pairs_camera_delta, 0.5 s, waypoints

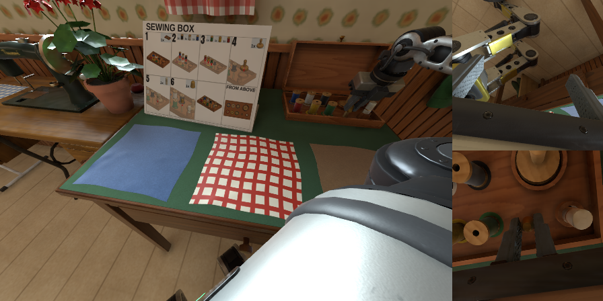R 444 -154 533, 5 42 91, 99 11 -11, 17. L -360 255 49, 35 54 76, -37 -67 64, 110. Base. Head -35 46. Camera 1106, 0 -69 -72

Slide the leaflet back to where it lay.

R: position x=+0 y=-2 z=-2 rotation rx=-0.1 ry=+0.0 rz=+0.0 grip=+13 | L: position x=+0 y=+0 z=+0 | base forward=+0 left=+0 turn_left=+0.0
